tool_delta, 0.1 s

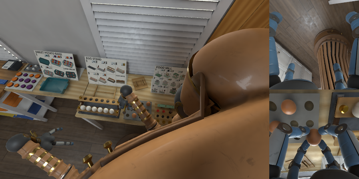R -68 878 351, -5 100 5, -61 -7 79, 37, tips 0 -29 178, 29 0 178, 0 28 178, -28 0 178. L -570 860 33, 0 100 0, -7 0 100, 195, tips 0 110 179, 110 0 179, 0 -110 179, -110 0 179. Base. Camera 991, 0 86 50, 100 0 0

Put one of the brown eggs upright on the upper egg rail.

R524529464495502500485t500506497i491500496m500491496r509500496 L500500500 B500500500
